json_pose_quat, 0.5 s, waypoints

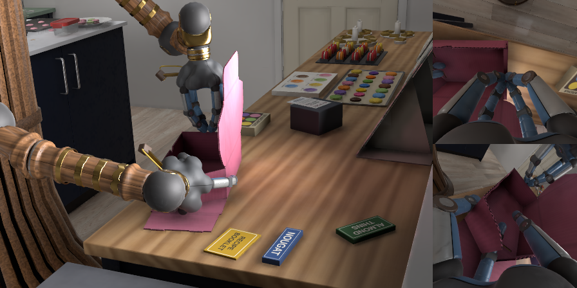R 634 -130 836, -24 91 -33, 97 26 0, 155, tips 0 -81 179, 32 6 190, 1 94 181, -8 0 182. L 584 80 901, 7 -2 -100, -85 53 -7, 6, tips 0 14 179, 11 1 178, -4 -12 178, -16 1 182. Base. Camera 1238 -1339 1411, -38 86 -34, 92 39 -5
{"right": {"position": [0.634, -0.130, 0.836], "rotation": [0.458, -0.496, -0.646, -0.354], "gripper": 0.155, "thumb": [0.000, -0.081, 0.179], "index": [0.032, 0.006, 0.190], "middle": [0.001, 0.094, 0.181], "ring": [-0.008, 0.000, 0.182]}, "left": {"position": [0.584, 0.080, 0.901], "rotation": [0.028, -0.484, 0.874, -0.026], "gripper": 0.006, "thumb": [0.000, 0.014, 0.179], "index": [0.011, 0.001, 0.178], "middle": [-0.004, -0.012, 0.178], "ring": [-0.016, 0.001, 0.182]}, "base": [0.000, 0.000, 0.000]}

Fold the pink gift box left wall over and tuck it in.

{"right": {"position": [0.626, -0.130, 0.834], "rotation": [0.457, -0.517, -0.618, -0.376], "gripper": 0.140, "thumb": [0.000, -0.066, 0.178], "middle": [0.001, 0.085, 0.182], "ring": [-0.020, -0.006, 0.186]}, "left": {"position": [0.588, 0.076, 0.931], "rotation": [0.017, -0.453, 0.891, -0.033], "thumb": [0.000, 0.013, 0.179], "index": [0.012, 0.000, 0.179], "middle": [-0.001, -0.013, 0.179], "ring": [-0.013, 0.000, 0.179]}}
